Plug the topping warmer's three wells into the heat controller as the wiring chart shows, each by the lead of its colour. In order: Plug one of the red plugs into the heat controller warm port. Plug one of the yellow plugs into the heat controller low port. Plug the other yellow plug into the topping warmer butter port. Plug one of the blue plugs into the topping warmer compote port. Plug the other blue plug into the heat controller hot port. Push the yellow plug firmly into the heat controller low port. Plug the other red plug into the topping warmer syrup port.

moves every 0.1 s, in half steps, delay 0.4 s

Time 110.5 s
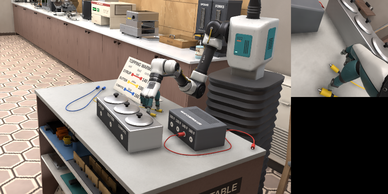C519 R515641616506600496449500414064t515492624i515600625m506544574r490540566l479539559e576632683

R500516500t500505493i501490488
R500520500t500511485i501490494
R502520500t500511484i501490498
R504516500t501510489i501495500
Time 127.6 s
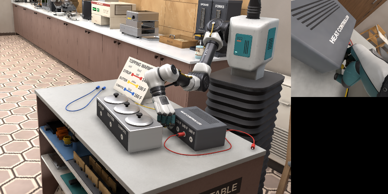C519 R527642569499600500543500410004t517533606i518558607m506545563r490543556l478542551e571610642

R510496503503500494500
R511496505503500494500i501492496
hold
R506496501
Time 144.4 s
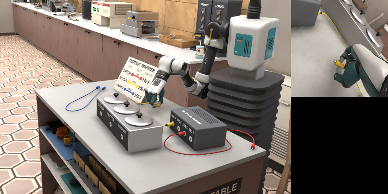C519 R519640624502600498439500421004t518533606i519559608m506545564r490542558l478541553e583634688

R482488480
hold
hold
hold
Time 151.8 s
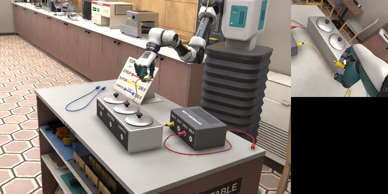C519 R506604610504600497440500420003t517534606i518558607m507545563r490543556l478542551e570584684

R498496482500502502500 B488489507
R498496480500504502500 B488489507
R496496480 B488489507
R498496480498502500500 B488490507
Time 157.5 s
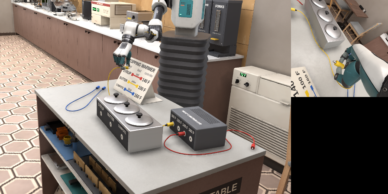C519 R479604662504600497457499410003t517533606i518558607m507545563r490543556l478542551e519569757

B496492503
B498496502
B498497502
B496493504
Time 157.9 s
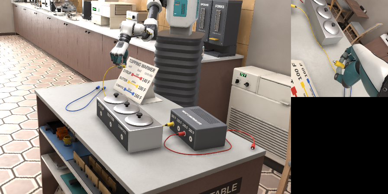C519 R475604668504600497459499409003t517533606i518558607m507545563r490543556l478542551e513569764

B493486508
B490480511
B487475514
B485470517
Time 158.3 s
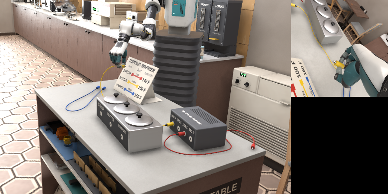C519 R475604668504600497460499408003t517533606i518558607m507545563r490543556l478542551e511569765

B483465520
B481461522
B479459523
B478457525
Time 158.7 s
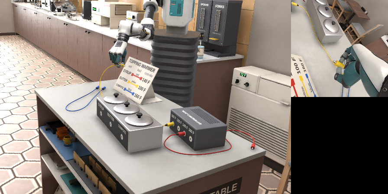C519 R473604672504600498462499407003t517533606i518558607m507545563r490543556l478542551e507570770

B478455526
B477454526
B477455525
B478455525
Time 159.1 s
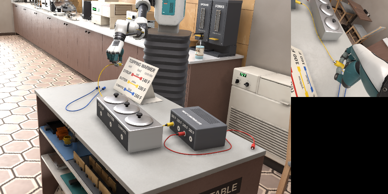C519 R470604678505600498468499405003t517533606i518558607m507545563r490543556l478542551e497569778

B479458524
Rt501506497i501494497 B480459523
B482464521
B484468518
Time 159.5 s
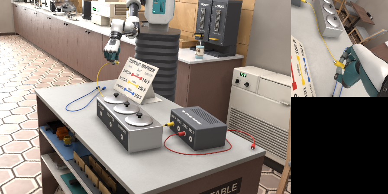C519 R465604686505600498475499403003t517533606i518558607m507545563r490543556l478542551e485569787

B486472516
B488477513
B491483510
B494489506
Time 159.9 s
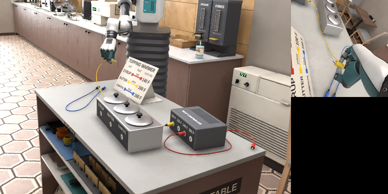C519 R460604692505600498482499402003t517533606i518558607m507545563r490543556l478542551e474569794

B497494503
B499495503
B500490506
B500482512
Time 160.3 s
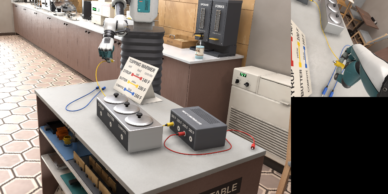C519 R458604695505600499486499401003t517533606i518558607m507545563r490543556l478542551e468569798

B500473517
B499465522
B499458526
B499452530
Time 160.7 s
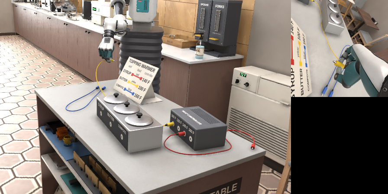C519 R458604695505600499487499401003t517533606i518558607m507545563r490543556l478542551e465569798

B500449532
B500446534
B500444535
B499444535
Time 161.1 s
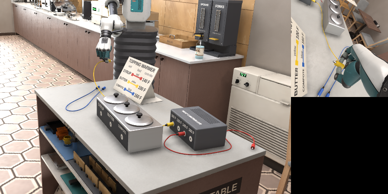C519 R454604694505600499493499400003t517533606i518558607m507545563r490543556l478542551e455569797

B499446534
B499450531
B500454528
B500458526
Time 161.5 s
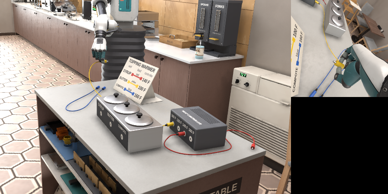C519 R449604689505600500503499400003t517533606i518558607m507545563r490543556l478542551e441569792

B499466522
B499474517
B500483511
B500491505
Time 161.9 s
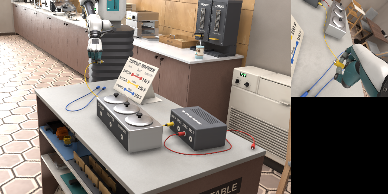C519 R444604686505600500512499401003t517533606i518558607m507545563r490543556l478542551e427569787

B500495503
B500491504
B501482508
B502473513
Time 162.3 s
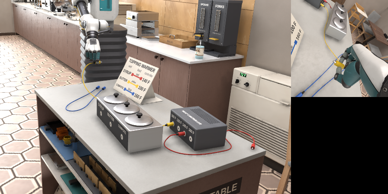C519 R442604683505600500517499401003t517533606i518558607m507545563r490543556l478542551e420569784

B503465517
Rt502506497i501495498 B503457520
B503451522
B504447525
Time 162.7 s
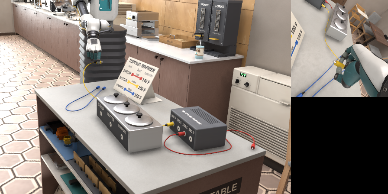C519 R443604682505600500518499402003t517533606i518558607m507545563r490543556l478542551e417569782

B504444527
B505442528
B505441528
B505441527
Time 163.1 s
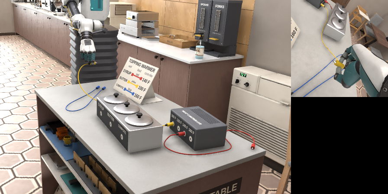C519 R435604676505600501524499403003t518533606i518558607m507545563r490543556l478542551e405569775

B504443526
B504448524
B503453522
B503459520
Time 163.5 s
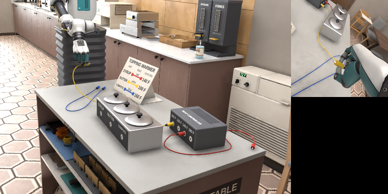C519 R427604668505600501531499405003t518533606i519558607m507545563r490543556l478542551e390569764

B502466517
B502474512
B501483508
B500492504
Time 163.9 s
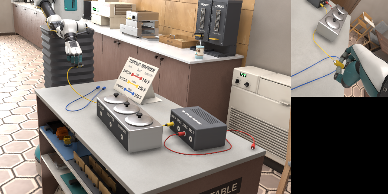C519 R420604659505600501538499407003t518533606i519558607m507545563r490543556l478542551e377569753

hold
hold
hold
hold
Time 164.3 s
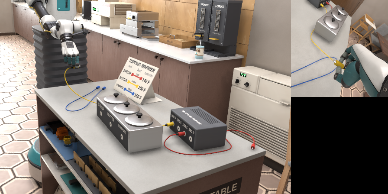C519 R418604655505600502541499409003t518533606i519558607m507545563r490543556l478542551e371569747

hold
hold
hold
hold
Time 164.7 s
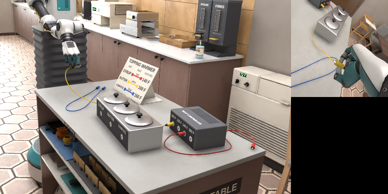C519 R418604656505600501542499409003t518533606i519558607m507545563r490543556l478542551e370569747

hold
hold
hold
hold
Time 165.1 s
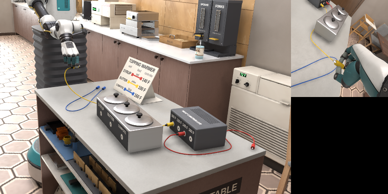C519 R417604655505600502542499409003t518533606i519558607m507545563r490543556l478542551e370569747

hold
hold
hold
hold
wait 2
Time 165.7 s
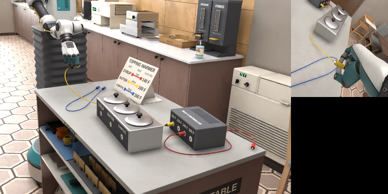C519 R418604655505600502542499409003t518533606i519558607m507545563r490543556l478542551e370569747

B500499501
R498496502 B499498502
R498496502500502500500 B499497504
R496496502 B499496504
R498496502500502500500 B499495505
R496496500500502500500 B499494506
R496496500500504500500 B498494507
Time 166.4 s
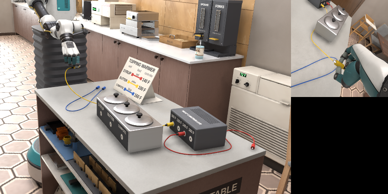C519 R418604655505600502542499409003t518533606i519558607m507545563r490543556l478542551e370569747

R496496502 B498493508
R496496504498504500500 B498492509
R496496502498504500500t500506497 B498491509
R494498499500504500500 B498491510
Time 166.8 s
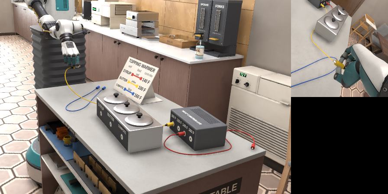C519 R418604655505600502542499409003t518533606i519558607m507545563r490543556l478542551e369569746

R494496499500504500500 B497491511
R494494501500504500500 B497490512
R494496503500506500500 B497489512
R494494503500506500500 B497488513
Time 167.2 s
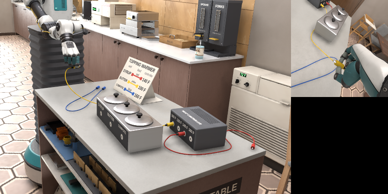C519 R418605655505600501541499409003t518533606i519558607m507545563r490543556l478542551e367570746

R492498501500506500500 B497487514
R492496499500506500500 B497486515
R492496499500506500500 B496486515
R492496499498506500500 B496486515
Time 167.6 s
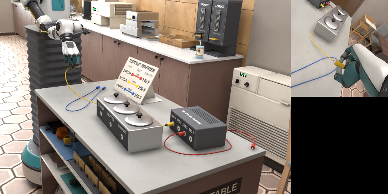C519 R418604655505600502541499409003t517534606i519558607m507545563r490543556l478542551e366570744

R492496503498506500500 B496485516
R492496503500506500500 B496485517
R492496499500506502500 B496485518
R490496499500508502500 B496484518
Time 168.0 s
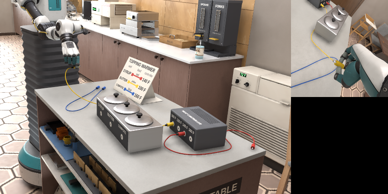C519 R418604655505600502541500409003t517534606i519558607m507545563r490543556l478542551e363571743

R492498501500508500500 B496483518
R490498501500508500500 B496483518
R488496499500508500500 B496483519
R490494499500508500500 B496483519
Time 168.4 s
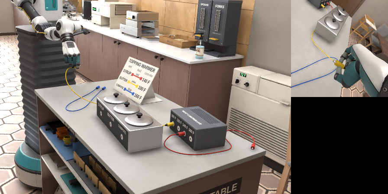C519 R419604656505600501542499409003t517534606i519558607m507545563r490543556l478542551e361571741

R492496499500506500500 B496483519
R490496499500506500500 B496483519
R490496499500508500500 B495482520
R488496499498508500500 B495482520
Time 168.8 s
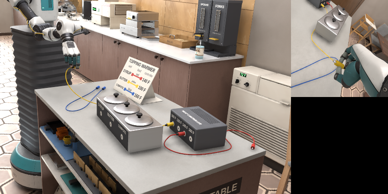C519 R419604656505600502542500409003t517534606i519558607m507545563r490543556l478542551e358572739

R488496499498508500500 B495482520
R488496499500508500500 B496482519
R490496501500508500500 B496482520
R490498499500508500500 B496483519
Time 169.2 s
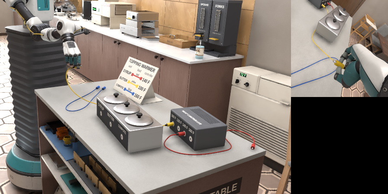C519 R419604656505600502542500409003t517534606i519558607m507545563r490543556l478542551e355573736

R490498499500508500500 B495483519
R490496499500508500500 B495482519
R488494499500508500500 B496482519
R488496499500508500500 B496483519
